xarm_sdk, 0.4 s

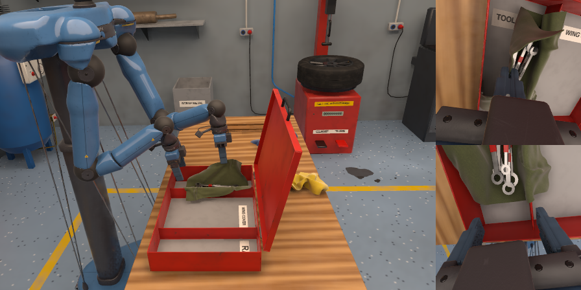R 333 -107 119, 18 14 -97, 0 -99 -14, 80. L 510 -49 132, 10 -19 -98, 0 -98 19, 2. Base. Camera 547 -1281 834, -4 89 -45, 100 3 -4
right.set_servo_cartesian([332.7, -106.6, 118.6, -171.7, -10.1, -1.4])
right.set_gripper_position(725)
left.set_servo_cartesian([509.6, -49.3, 131.6, 169.2, -5.8, 1.0])
left.set_gripper_position(17)
base.move(0.0, 0.0, 0.0)

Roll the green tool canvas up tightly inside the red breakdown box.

right.set_servo_cartesian([332.7, -106.5, 118.6, -171.7, -10.1, -1.4])
left.set_servo_cartesian([508.1, -39.7, 132.5, 157.3, -4.9, 2.1])
left.set_gripper_position(13)
base.move(0.0, -0.1, 0.0)
